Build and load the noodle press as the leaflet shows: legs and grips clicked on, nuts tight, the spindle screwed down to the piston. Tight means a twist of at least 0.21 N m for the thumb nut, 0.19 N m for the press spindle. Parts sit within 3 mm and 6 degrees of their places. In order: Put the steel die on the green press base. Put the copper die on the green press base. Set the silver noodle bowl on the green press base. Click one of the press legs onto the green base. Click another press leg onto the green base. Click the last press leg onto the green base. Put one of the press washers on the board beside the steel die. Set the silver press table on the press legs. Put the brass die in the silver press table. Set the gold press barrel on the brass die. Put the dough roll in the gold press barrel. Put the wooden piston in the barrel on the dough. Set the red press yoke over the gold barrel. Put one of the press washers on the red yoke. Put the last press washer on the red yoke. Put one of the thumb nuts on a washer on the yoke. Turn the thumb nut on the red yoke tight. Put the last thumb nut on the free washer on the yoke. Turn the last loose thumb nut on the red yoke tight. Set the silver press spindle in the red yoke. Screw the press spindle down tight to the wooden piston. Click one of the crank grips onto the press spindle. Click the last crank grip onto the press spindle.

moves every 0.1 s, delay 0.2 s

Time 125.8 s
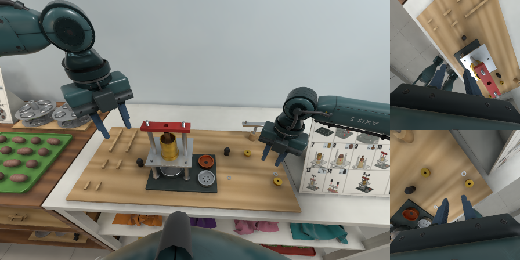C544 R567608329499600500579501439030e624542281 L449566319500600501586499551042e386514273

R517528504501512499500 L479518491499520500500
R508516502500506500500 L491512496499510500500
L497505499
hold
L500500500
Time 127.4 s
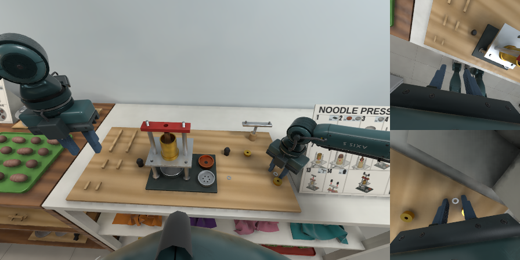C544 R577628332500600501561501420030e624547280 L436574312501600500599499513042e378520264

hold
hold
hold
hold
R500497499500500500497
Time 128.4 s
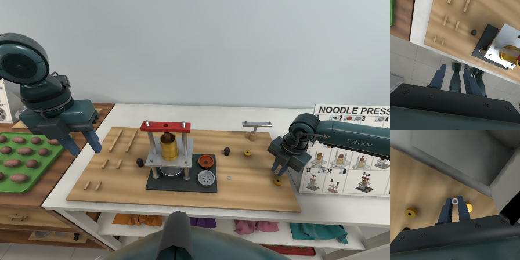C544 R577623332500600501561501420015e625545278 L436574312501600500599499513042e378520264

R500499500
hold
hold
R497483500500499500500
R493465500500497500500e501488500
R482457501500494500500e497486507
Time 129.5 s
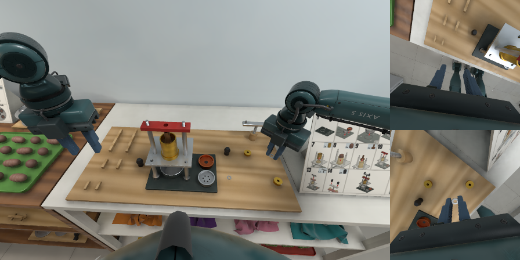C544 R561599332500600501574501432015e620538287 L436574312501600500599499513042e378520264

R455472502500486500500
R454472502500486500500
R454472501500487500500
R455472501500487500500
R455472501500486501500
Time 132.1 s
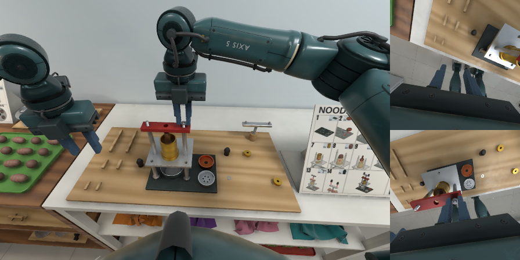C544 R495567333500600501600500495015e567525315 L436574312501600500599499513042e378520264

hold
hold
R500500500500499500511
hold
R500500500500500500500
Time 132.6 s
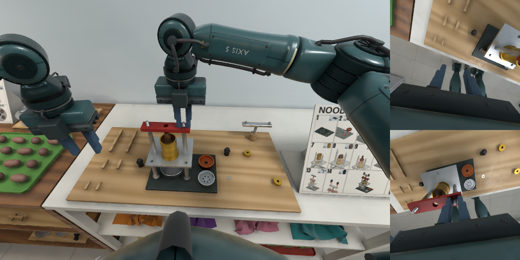C544 R495570333500600501600500496016e567526315 L436574312501600500599499513042e378520264

hold
hold
hold
R502483500 L487500501
R507470499 L473500502
R521477497 L464500502
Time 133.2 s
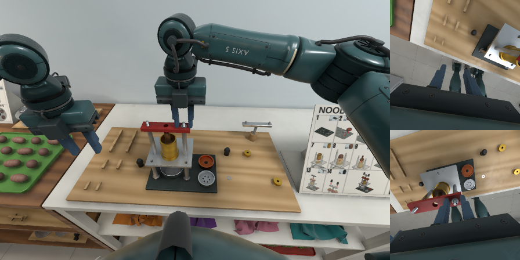C544 R495567333500600501600500496026e567524315 L434574313500600500599500513042e378520262

R536496495500500500505e536498493 L463500502500500501500
R543514495e543505491 L469500502
R542525494e543514490 L477499502
R540530494 L487500501
R539532494
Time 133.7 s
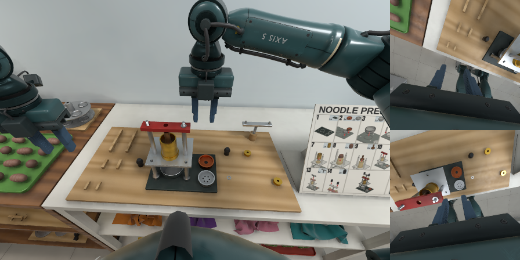C544 R513567331499600501600501496031e584524311 L417574313500600500599500513042e373524253

R536536495 L500500500
R531540495
R523543496
R517546497
R510549499
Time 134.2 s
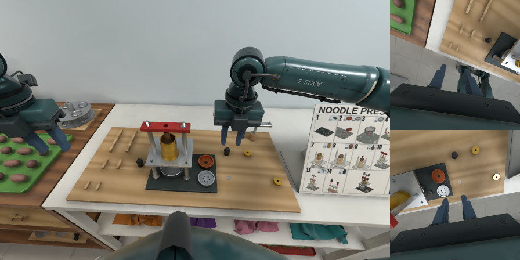C544 R530587328499600501600501496031e601536304 L416574313500600500599500513042e373524252

R505550500
R502550500
R500549499e497517500
R500541499e497514500
R500529500
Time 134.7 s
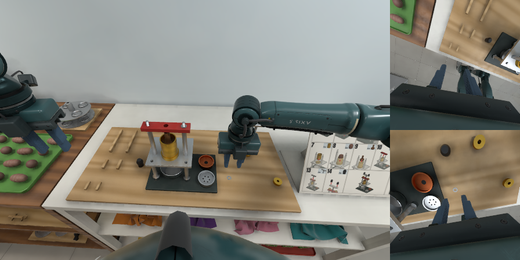C544 R533612328500600500600500496031e603546302 L416574313500600500599500513042e373524252

R500516500
hold
hold
hold
hold
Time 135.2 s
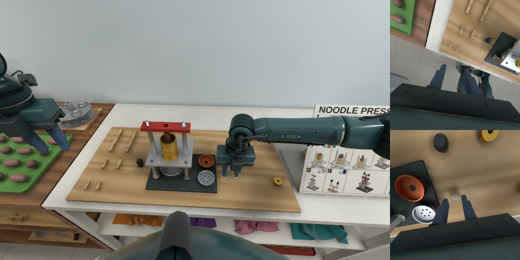C544 R533622328500600501600500496031e602550302 L416574313500600500599500513042e373524252

R500508500501500500500
R500515500
R500515499
R500509500
R500504500
hold
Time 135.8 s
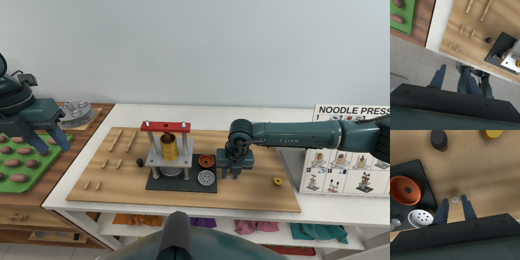C544 R533627327500600501600500496031e601553302 L416574313500600500599500513042e373524252

R500501500500500500482
hold
hold
hold
R500500500
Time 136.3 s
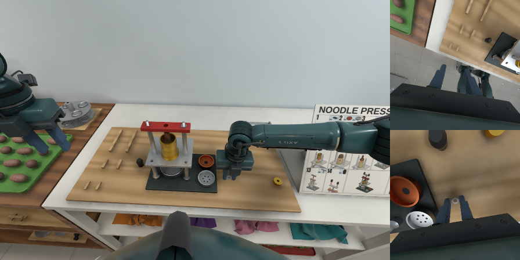C544 R533628328500600502600500496014e601553302 L416574314500600500599500513042e373524253

R500494500
R500487500500500500497
R500485500
R500487500
R501492500
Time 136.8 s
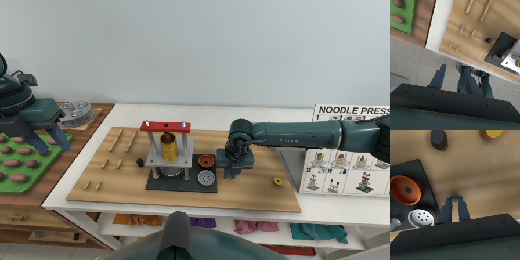C544 R533624328500600502600500496015e602551302 L416574313500600500599500513042e373524252

hold
R500500500
hold
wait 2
R500483500
R500465500
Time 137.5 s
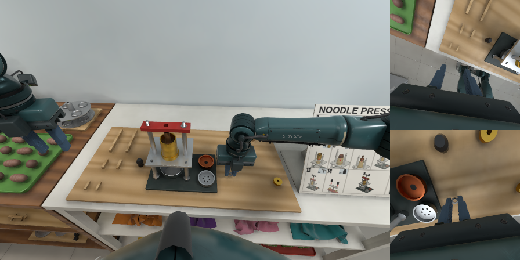C544 R534622327500600502600500496015e602550302 L416574313500600500599500513042e373524252

R500453500
R500451500
R500449501
R500448501
R499448500
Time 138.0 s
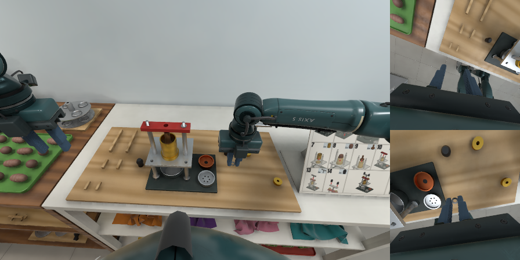C544 R534601327499600502600501496015e604540302 L416574313500600500599500513042e373524252

R498449500e496474502
R491451501
R482454502
R470462503
R460471505
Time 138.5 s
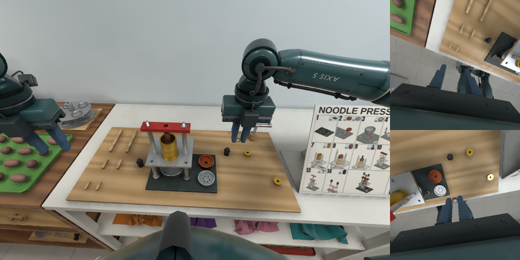C544 R531574328499600502600501496015e600528304 L416574314500600500599500513042e373524253

R454482505
R450490505
R449494505
R449495505
R449496505
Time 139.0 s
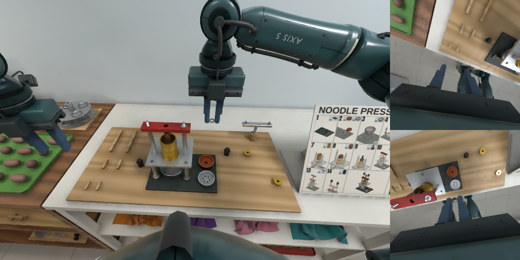C544 R508562330500600501600500496015e576522313 L416574313500600500599500513042e373524252

R448496506
R448496506
R451496505
R461499504
R472502503500500501500
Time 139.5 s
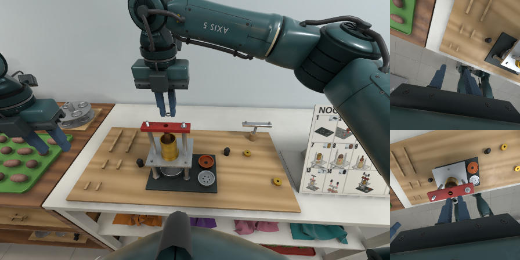C544 R480559333500600501600500496015e548519314 L416574313500600500599500513042e373524252

R485502503
hold
hold
hold
R500509500
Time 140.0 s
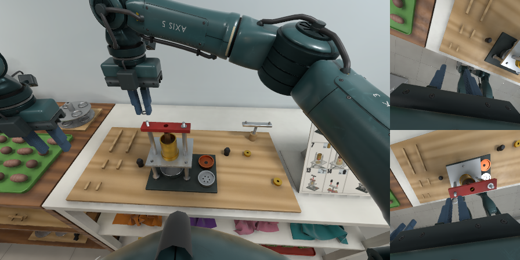C544 R470559334499600501600501495015e540519312 L416574313500600500599500513042e373524252

R500518500
R501520500
R501514500
R500508500
hold
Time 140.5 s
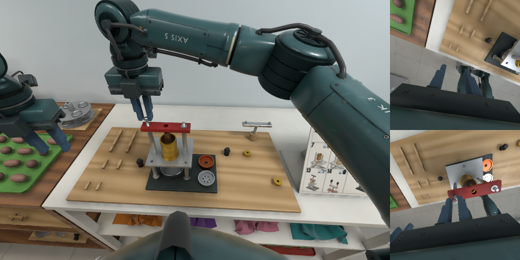C544 R470565334499600501600501496015e541522313 L416574313500600500599500513042e373524252

hold
hold
R500504500
R500508500
R501507500
hold
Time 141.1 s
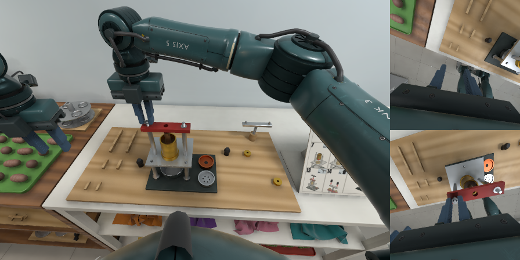C544 R470568334499600501600501496015e542524313 L416574313500600500599500513042e373524252

R500500500
hold
R500500500500500500511
hold
hold
hold
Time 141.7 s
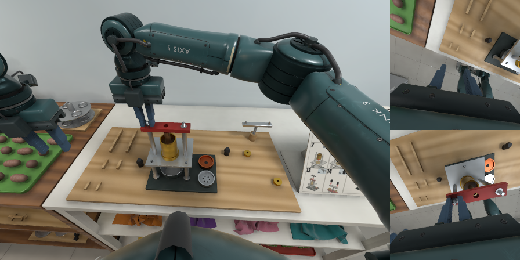C544 R470570334499600501600501495023e542524313 L416574313500600500599500513042e373524252

hold
hold
R502483500
R507468502
R523471506
R538486509500500500518e533491504
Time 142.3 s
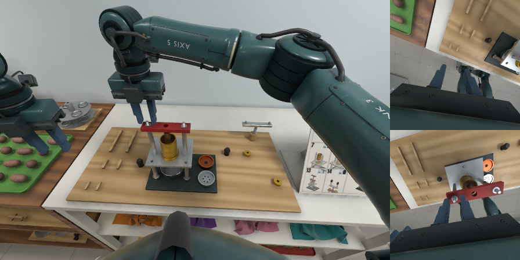C544 R471563334499600501600501496026e543521313 L416574313500600500599500513042e373524252

R547502511
R548513512
R547519511
R547519511
R548520511
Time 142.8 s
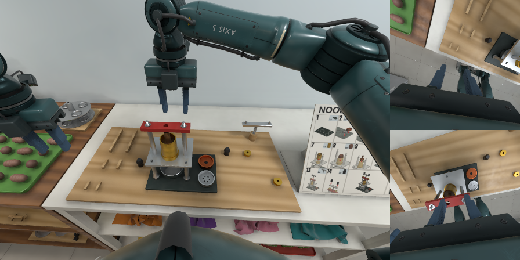C544 R495564340499600501600501496044e565522315 L416574313500600500599500513042e373524252

R548519512
R548519512
R548519511
R548519511
R547519511
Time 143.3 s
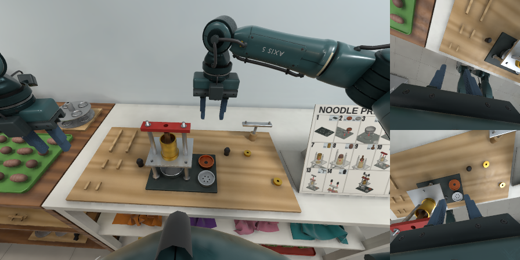C544 R521574346499600501600501496044e587529311 L416574313500600500599500513042e373524252

R547520511
R546521511
R543526510e523508486
R539533509
R531540507
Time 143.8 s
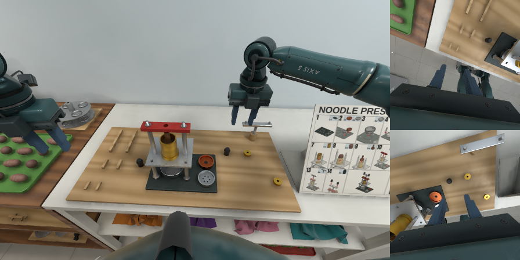C544 R546586352499600501600501496044e603535303 L416574313500600500599500513042e373524252

R522545506
R512549503
R506550501
R502542500
R500531500
